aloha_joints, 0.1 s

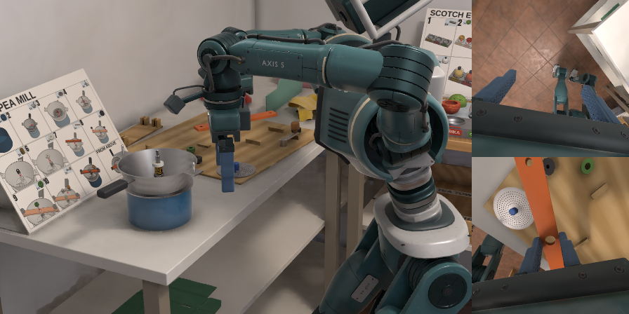R joints 103 99 -93 125 -87 99 4, 296 -429 986, 0 -1 -100, 38 -93 1, 30. L joints -20 127 37 108 126 -89 37, 382 303 1136, 0 0 -100, 0 -100 0, 110. Torso joints 380. Base. Camera 469 1555 1658, -8 -93 -37, -100 9 -3
[-0.346, 2.219, 0.645, 1.893, 2.208, -1.561, 0.641, 1.00, 1.791, 1.730, -1.628, 2.176, -1.513, 1.729, 0.066, 0.27, 0.380, 0.000, 0.000, 0.000]

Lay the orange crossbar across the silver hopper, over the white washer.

[-0.345, 2.219, 0.646, 1.891, 2.209, -1.564, 0.640, 1.00, 1.777, 1.536, -1.592, 2.168, -1.457, 1.721, 0.422, 0.00, 0.379, 0.000, 0.000, 0.000]
